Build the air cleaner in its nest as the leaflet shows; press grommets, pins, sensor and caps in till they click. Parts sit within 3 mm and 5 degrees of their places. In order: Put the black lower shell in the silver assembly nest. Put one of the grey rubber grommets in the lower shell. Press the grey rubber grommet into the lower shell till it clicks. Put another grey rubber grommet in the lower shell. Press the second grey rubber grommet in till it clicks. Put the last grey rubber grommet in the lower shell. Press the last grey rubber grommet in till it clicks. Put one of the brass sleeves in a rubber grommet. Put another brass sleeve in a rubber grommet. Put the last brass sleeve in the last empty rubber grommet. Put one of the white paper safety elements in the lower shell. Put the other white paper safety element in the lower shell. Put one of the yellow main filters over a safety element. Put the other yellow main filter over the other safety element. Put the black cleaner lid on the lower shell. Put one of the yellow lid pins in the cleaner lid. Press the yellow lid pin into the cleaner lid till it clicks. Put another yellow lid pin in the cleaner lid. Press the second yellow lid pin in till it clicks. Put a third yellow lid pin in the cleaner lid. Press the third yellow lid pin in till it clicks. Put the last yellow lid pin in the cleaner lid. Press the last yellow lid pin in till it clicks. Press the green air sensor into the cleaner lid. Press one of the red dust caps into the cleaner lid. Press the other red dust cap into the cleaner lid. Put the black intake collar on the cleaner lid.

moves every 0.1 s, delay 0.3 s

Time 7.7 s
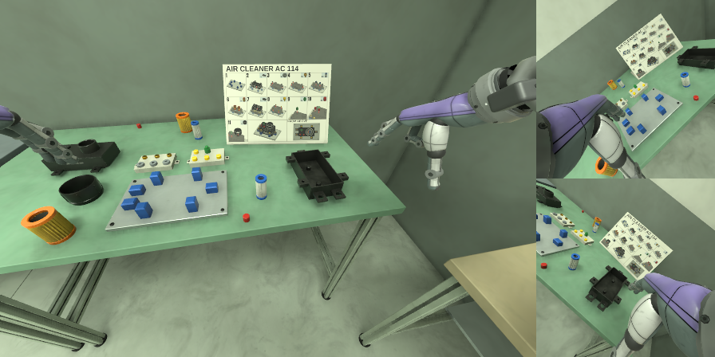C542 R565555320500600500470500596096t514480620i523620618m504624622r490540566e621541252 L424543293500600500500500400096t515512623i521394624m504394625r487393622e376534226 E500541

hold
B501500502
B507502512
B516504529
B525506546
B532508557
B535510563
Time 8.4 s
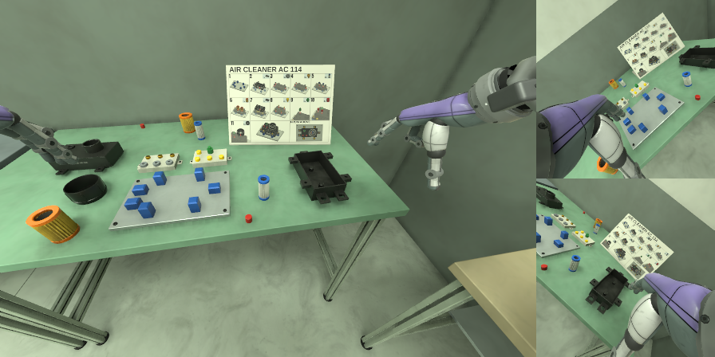C541 R565555320500600501470499596096t514480620i523620618m504624622r490540566e621541253 L424543293500600500500500400096t515512623i521394624m504394625r487393622e375534227 E500541

B535510564
B531508558
B525506547
B517504532
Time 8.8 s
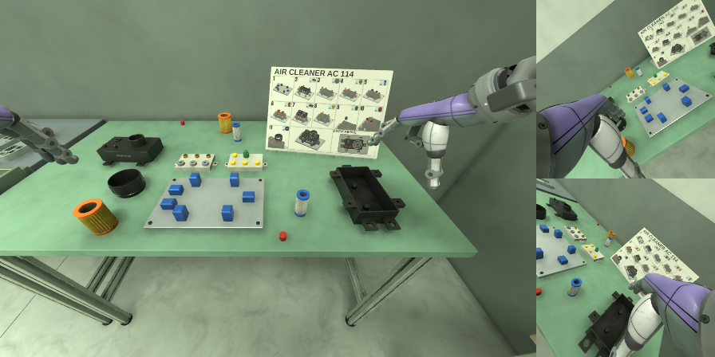C542 R565555320500600500470500596096t514480620i523620618m504624622r490540566e621541251 L424543293500600500500500400096t515512623i521394624m504394625r487393622e376534225 E500541

B507502513
hold
hold
hold
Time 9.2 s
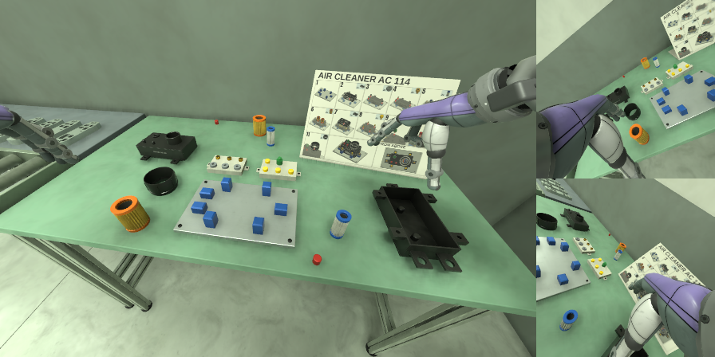C542 R565555320501600500470500596096t514480620i523620618m504624622r490540566e621541251 L424543293500600500499500400096t515512623i521394624m504394625r487393622e376534225 E500541

hold
hold
hold
hold
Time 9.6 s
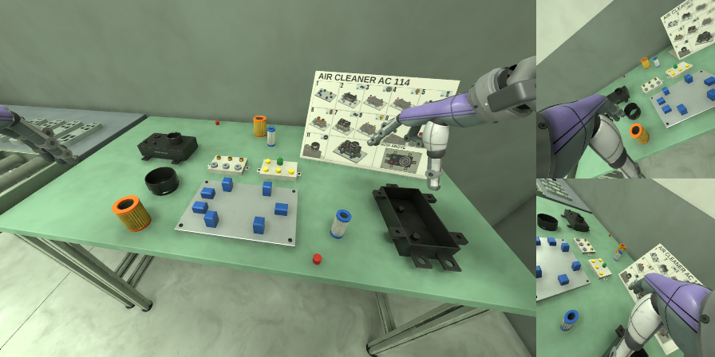C542 R565555320500600500470500596096t514480620i523620618m504624622r490540566e621541252 L424543293500600500500500400096t515512623i521394624m504394625r487393622e376534226 E500541

R500491500500496500500
R501483500500492500500
R503479500500488500500
R506479500500484500500
R510484500500483500500
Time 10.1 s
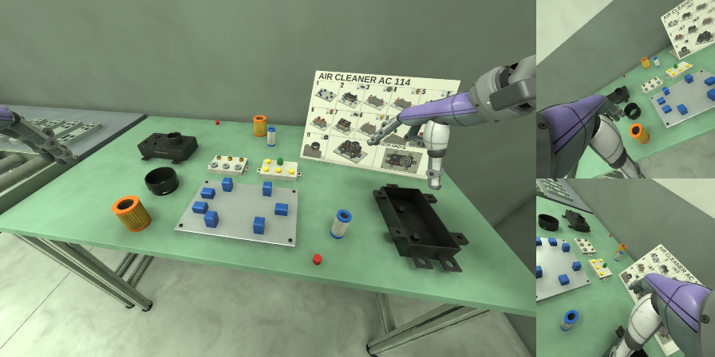C542 R565552320500600500467500594096t514480620i523620618m504624622r490540566e620540253 L424543293500600500500500400096t515512623i521394624m504394625r487393622e376534226 E500541

R513494500500483500500
R517503500500483500500
R520512500499482500500
R522519500499482500500
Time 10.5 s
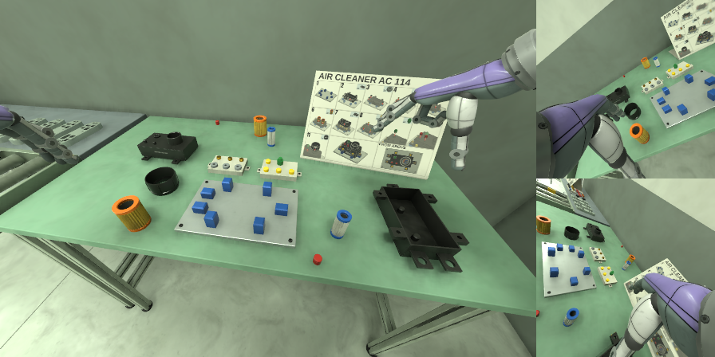C542 R568545320500600501446500584096t514480620i522620618m504624622r490540566e620539253 L424543293500600500500500400096t515512623i521394624m504394625r487393622e376534226 E500541

R522523500500483500500
R523527500500483500500
R523529500500482500500
R522532500500482500500
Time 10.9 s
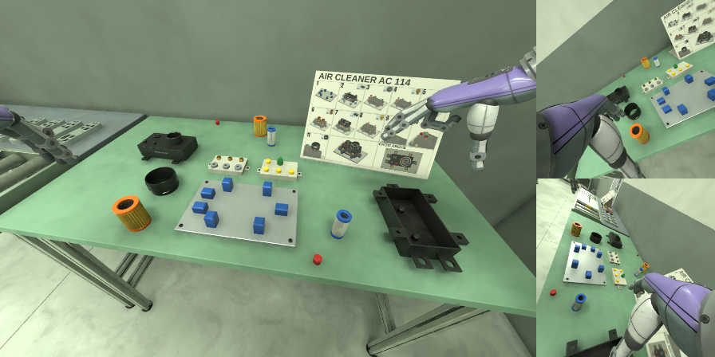C542 R577551320500600500426500567096t514480620i522620618m504624622r490540566e622541248 L424543293500600500500500400096t515512623i521394624m504394625r487393622e376534226 E500541

R519533500500483499500
R515535500500483499500
R511536500499482500500
R508536500499483500500
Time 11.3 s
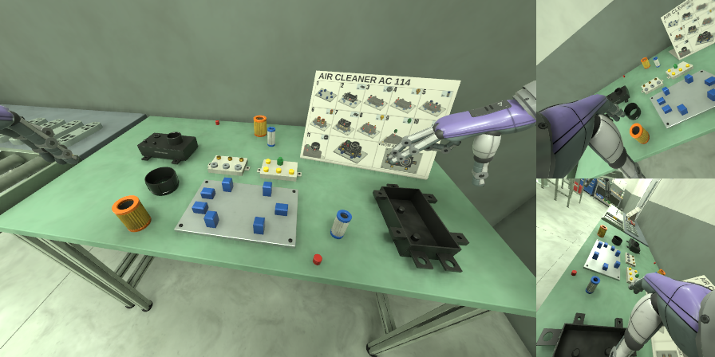C542 R586564320499600500411499545096t514480620i522620618m504624622r490540566e623545246 L424543293500600500500500400096t515512623i521394624m504394625r487393622e376534226 E500541

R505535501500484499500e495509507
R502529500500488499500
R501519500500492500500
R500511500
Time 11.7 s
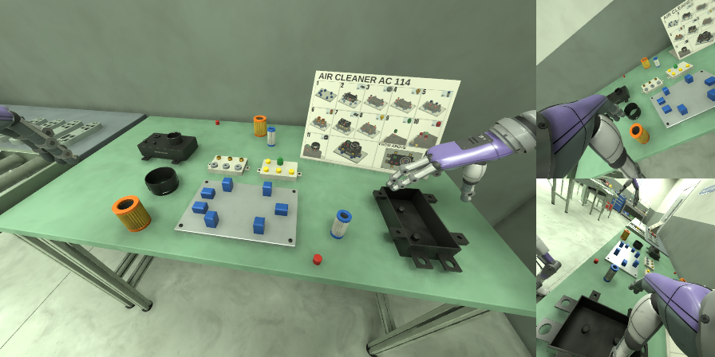C542 R591579320499600500402500521096t514480620i522620618m504624622r490540566e621550249 L424543293500600500500500400096t515512623i521394624m504394625r487393622e376534226 E500541

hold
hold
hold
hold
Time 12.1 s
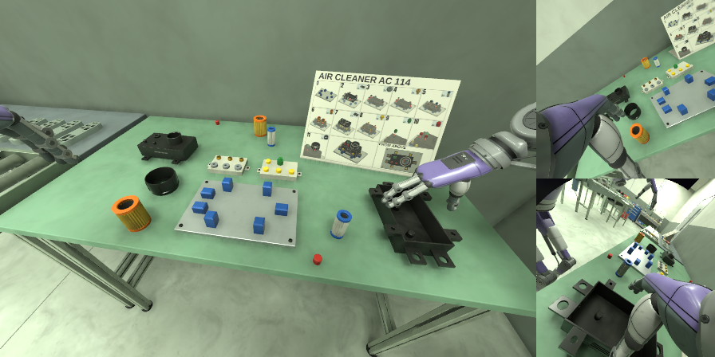C542 R591587320500600500401500511096t514480620i522620618m504624622r490540566e620551250 L424543293500600500500500400096t515512623i521394624m504394625r487393622e376534226 E500541

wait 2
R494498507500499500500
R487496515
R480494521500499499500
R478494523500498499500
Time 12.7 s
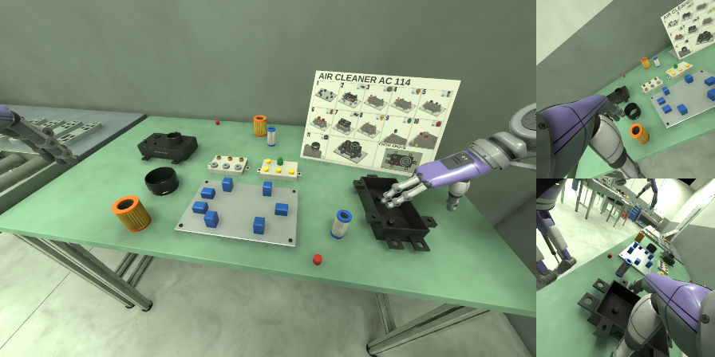C542 R591587320500600500401500511096t514480620i522620618m504624622r490540566e619552251 L424543293500600500500500400096t515512623i521394624m504394625r487393622e376534226 E500541

R483501518
R490507511
R497506504
hold
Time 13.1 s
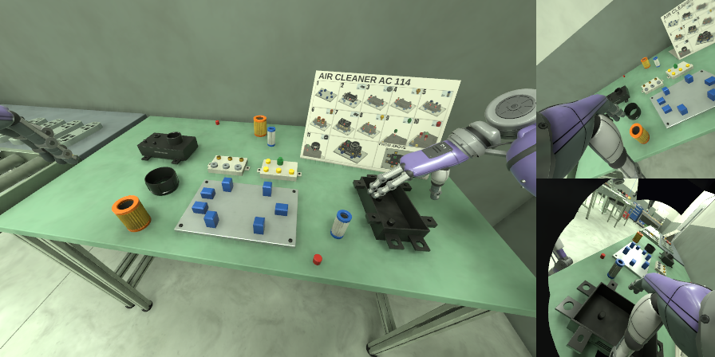C542 R583585329500600499400500508096t514480620i522620618m504624622r490540566e613554261 L424543293500600500500500400096t515512623i521394624m504394625r487393622e376534226 E500541

hold
R500500500
hold
hold
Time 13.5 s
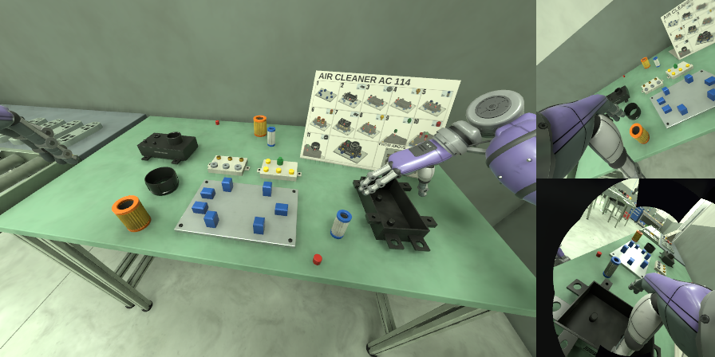C542 R581587331500600500400500508096t514480620i522620618m504624622r490540566e612554262 L424543293500600500500500400096t515512623i521394624m504394625r487393622e376534226 E500541

hold
R501506500501500501500
R501511499
R501513499
R500513500
R500513500
R500511500
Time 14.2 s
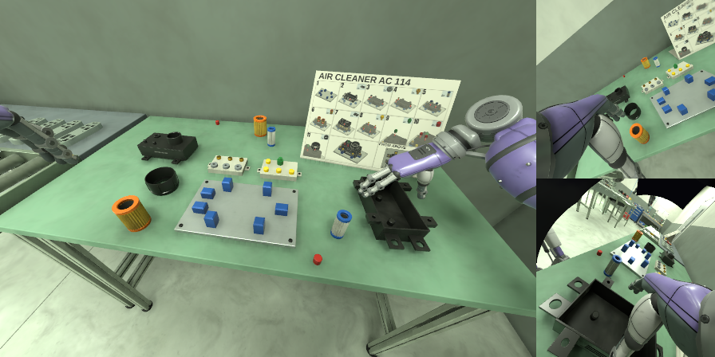C542 R582590330500600500400500508096t514480620i522620618m504624622r490540566e612556261 L424543293500600500500500400096t515512623i521394624m504394625r487393622e376534226 E500541

R500506500
R500502500
hold
hold
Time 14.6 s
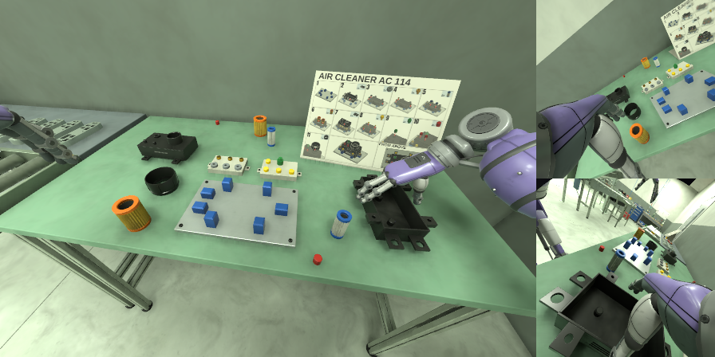C542 R582595330500600500400500508096t514480620i522620618m504624622r490540566e612557260 L424543293500600500500500400096t515512623i521394624m504394625r487393622e376534226 E500541

Rt501513505i501481508m502478503
hold
hold
Rt500502501i500499501m500495500
Rm500495500
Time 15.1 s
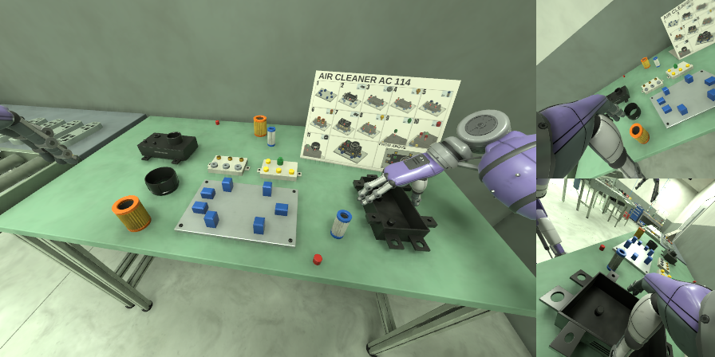C542 R582595330499600501400499508096t515486622i523607624m506606625r490540566e612557260 L424543293500600500500500400096t515512623i521394624m504394625r487393622e376534226 E500541

Rm500495500
Rt501505502i500498501m500499500
Rt501516505i500493503m500495501r500500499
Rt501527506i500487504m500489501r500500497
Rt501534506i499483504m500484500
Rr500500497
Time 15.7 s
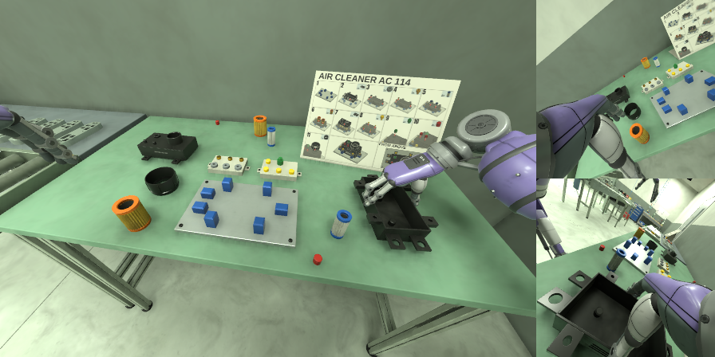C542 R582595330500600501400499508096t515485622i523606624m506601625r490540566e612557260 L424543293500600500500500400096t515512623i521394624m504394625r487393622e376534226 E500541

Rr500500497
Rt500526505i500488503m500488500
Rt500525505m500489500r500500497
Rt500527505m500488500r500501497
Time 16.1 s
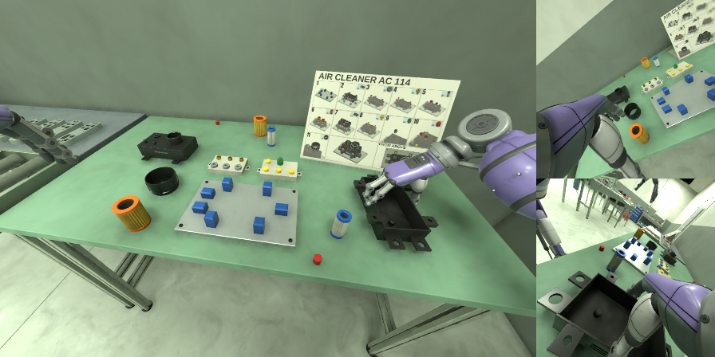C542 R582594330499600500400499508096t515486623i523604625m506599626r490540562e612557261 L424543293500600500500500400096t515512623i521394624m504394625r487393622e376534226 E500541

Rt500520505i500491503m500491500
Rt500514504i500494502m500495500r500502499
Rt500509503i500497501m500497500r500501501
hold
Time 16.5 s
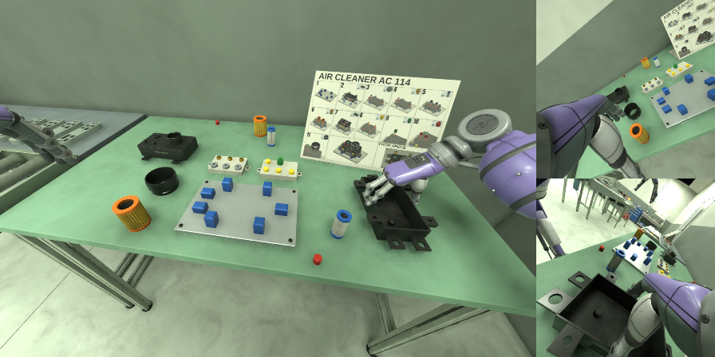C542 R582594330499600500400499508096t515485622i524604625m506599626r490541558e612557261 L424543293500600500500500400096t515512623i521394624m504394625r487393622e376534226 E500541

Ri500497501r500499503
R500495500
R500484500500503500500
R499469500500508500500t500510503i500496501m500495500r500500501
R496457500500512499500
R490455500500515500500t500512503i499495501m500493500e508482497
